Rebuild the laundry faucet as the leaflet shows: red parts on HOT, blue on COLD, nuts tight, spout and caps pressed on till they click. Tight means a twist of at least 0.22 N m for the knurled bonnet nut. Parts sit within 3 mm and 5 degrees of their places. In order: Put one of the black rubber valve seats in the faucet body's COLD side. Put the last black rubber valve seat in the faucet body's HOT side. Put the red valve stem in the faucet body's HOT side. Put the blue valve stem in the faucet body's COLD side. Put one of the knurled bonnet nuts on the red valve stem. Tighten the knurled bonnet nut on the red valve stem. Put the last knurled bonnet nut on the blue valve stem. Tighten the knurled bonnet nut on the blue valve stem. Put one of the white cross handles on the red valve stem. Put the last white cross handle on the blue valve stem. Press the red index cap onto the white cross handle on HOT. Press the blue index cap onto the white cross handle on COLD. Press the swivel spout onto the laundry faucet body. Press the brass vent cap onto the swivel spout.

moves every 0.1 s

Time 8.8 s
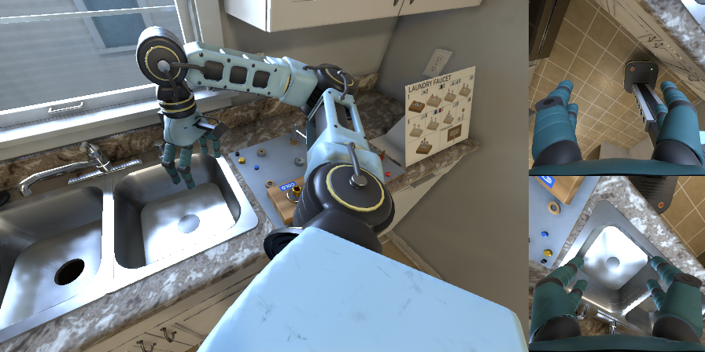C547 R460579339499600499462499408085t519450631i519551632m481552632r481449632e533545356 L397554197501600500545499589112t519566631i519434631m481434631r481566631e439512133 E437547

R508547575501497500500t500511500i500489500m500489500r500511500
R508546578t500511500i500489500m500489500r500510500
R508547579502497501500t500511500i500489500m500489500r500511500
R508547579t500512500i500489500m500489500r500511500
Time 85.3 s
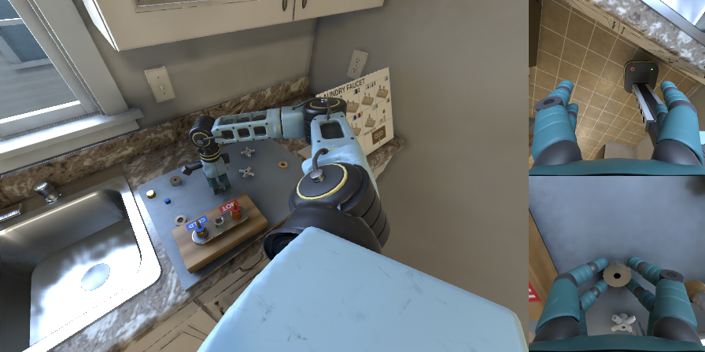C547 R460631368501600500450500587021t518482631i519519631m481519631r481481631e534560355 L397554197501600500545499589112t519566631i519434631m481434631r481566631e439512133 E437547

Rt500501500i500497500m500497500r500503500
Rt500503498i500493497m500493497r500506497
Rt500507496i500486494m500487494r500513494
Rt500507497i500490496m500490496r500510496
Rt500505498
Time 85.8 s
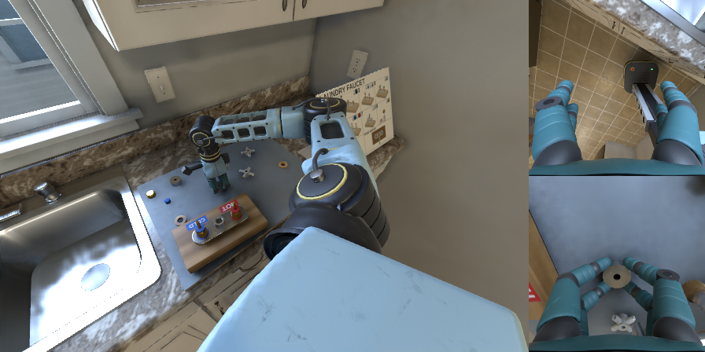C547 R460631368501600500450500587015t519485630i519516630m481516630r481484630e534560355 L397554197501600500545499589112t519566631i519434631m481434631r481566631e440512132 E437547

hold
hold
hold
hold
R500498499
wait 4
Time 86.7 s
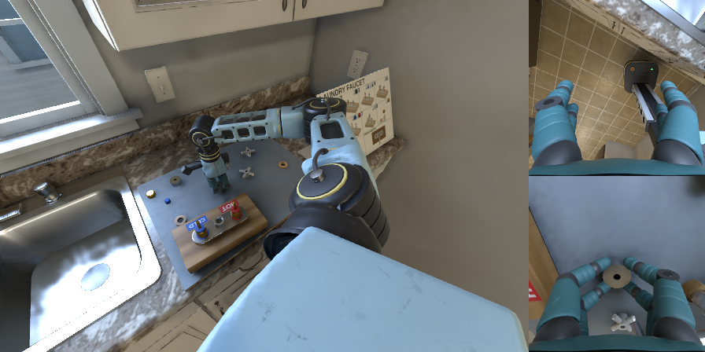C547 R460631368501600500450500587015t519484630i519516630m481516630r481484630e534560355 L397554197501600500545499589112t519566631i519434631m481434631r481566631e440512132 E437547

R501488499
R500475499
R500460499
R501449499
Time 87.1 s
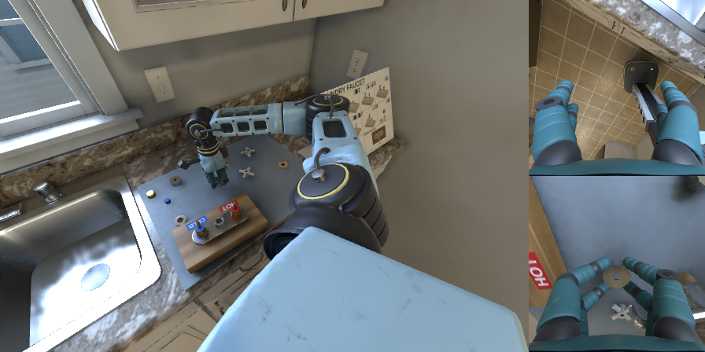C547 R460623368500600501450500587015t519484630i519516630m481516630r481484630e534558355 L397554197501600500545499589112t519566631i519434631m481434631r481566631e440512132 E437547

R502442497t500506498i500490496m500490496r500511496
R505441492500497499500t500507497i500488495m500488495r500513495
R514446475500489499500t500508497i500486494m500486494r500515494
R525454456500478499500
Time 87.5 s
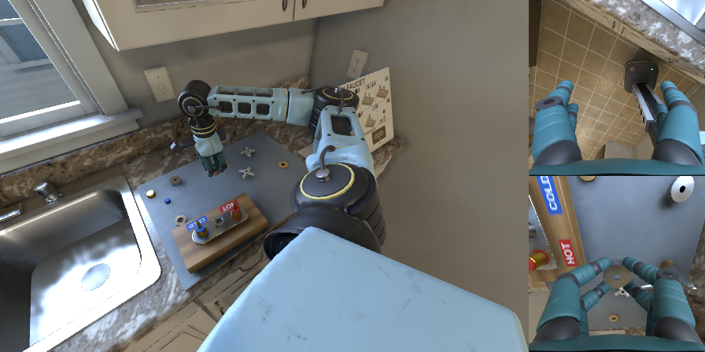C547 R461607365500600501448499585014t519485629i519515630m481515629r481485630e537554355 L397554197501600500545499589112t519566631i519434631m481434631r481566631e440512132 E437547

R535460440500469500500
R541464431499463499500
R543470429499464499500
R540480433499468498500
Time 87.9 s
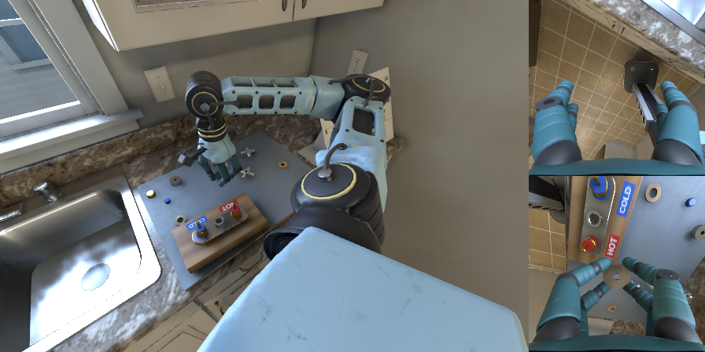C547 R473594344499600502419498558014t519485629i519515630m481515629r481485630e547547352 L397554197501600500545499589112t519566631i519434631m481434631r481566631e439512133 E437547

R530500449499477499500
R519520467498485499500e513497494
R510531483498492499500
R505532493
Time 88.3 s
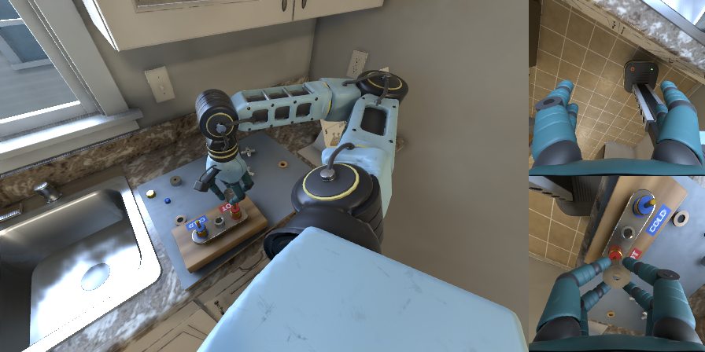C547 R478600334500600501410499544014t519485629i519515630m481515629r481485630e553544350 L397554197501600500545499589112t519566631i519434631m481434631r481566631e439512133 E437547

R503523498
R502513499
hold
Rt499506498i501489496m501490496r501512495
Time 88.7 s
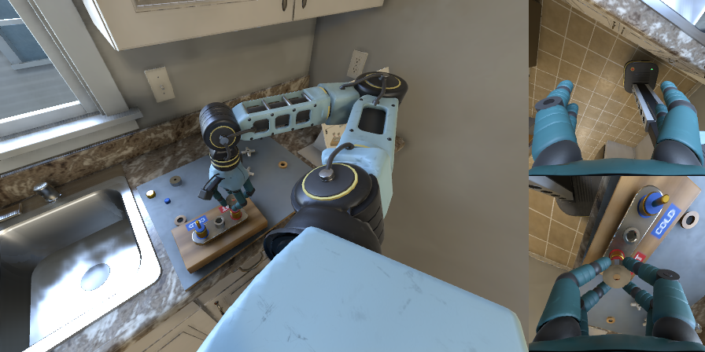C547 R479604333500600501410500543014t519485629i519515630m481515629r481485630e553545349 L397554197501600500545499589112t519566631i519434631m481434631r481566631e439512133 E437547

Rt499504499i501492497m501493498r501509497
Ri501492497m501493498r501509497
Ri501492497r501509497
Ri501492497m501492497
R501499499
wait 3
R501501500
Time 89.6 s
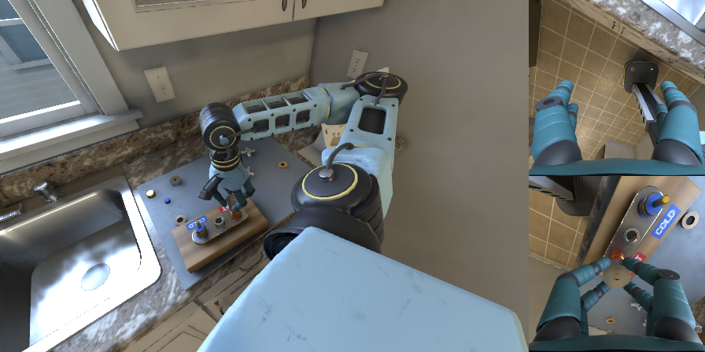C547 R479604333500600501410500543015t518484630i519515630m481516630r481484630e553545349 L397554197501600500545499589112t519566631i519434631m481434631r481566631e439512133 E437547

R501503500
R502504500
R501505499
R501506499
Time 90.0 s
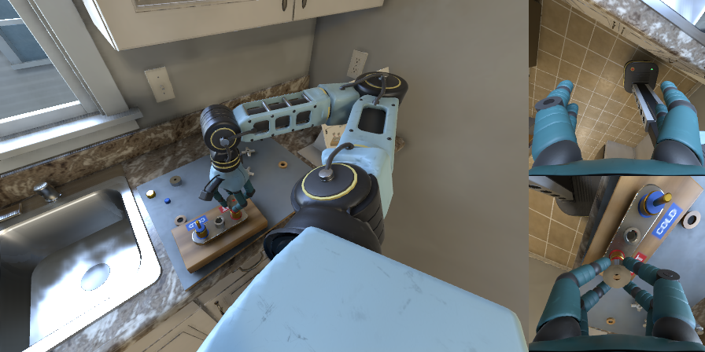C547 R479605333500600501410500543015t518484630i519515630m481516630r481484630e554545349 L397554197501600500545499589112t519566631i519434631m481434631r481566631e439512133 E437547

R501507499
R501507499
R501507499
R501506499
